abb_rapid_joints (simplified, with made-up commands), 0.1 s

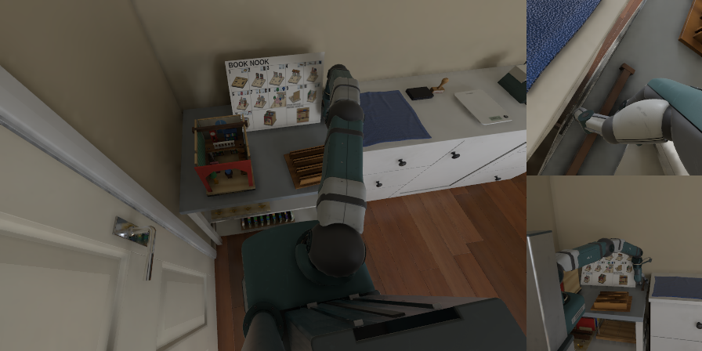R joints 22 78 34 68 170, 723 -274 776, 59 -12 -80, -78 16 -60, 0, tips 61 41 115, 20 47 121, 5 40 64. Torso joints 589. Base. Head -10 61. Camera 5 162 1523, 48 -8 -87, -17 -99 0
MoveAbsJ [21.7,77.6,34.4,68.1,170.1], v10, fine, tool0;
g_MoveTo 0.0;
Set_thumb [61.3,41.1,115.2];
Set_index [20.2,47.3,121.4];
Set_middle [5.2,40.0,63.6];
Set_torso [589.1];
Set_base [0.0,0.0,0.0];
Set_head [-9.6,60.6];

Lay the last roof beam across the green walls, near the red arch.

MoveAbsJ [21.7,78.4,34.1,67.6,170.1], v50, fine, tool0;
g_MoveTo 0.2;
Set_thumb [62.2,41.3,115.0];
Set_index [20.2,48.1,121.5];
Set_middle [5.2,40.0,63.5];
Set_head [-9.4,60.6];
